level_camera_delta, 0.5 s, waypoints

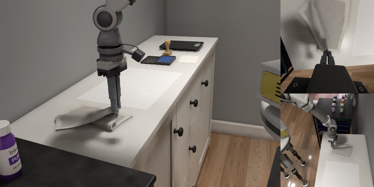R -83 348 762, 1 100 0, 53 -1 85, 3. Camera 1207, -2 38 92, 100 4 0

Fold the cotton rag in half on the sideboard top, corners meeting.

R518516512499500501497
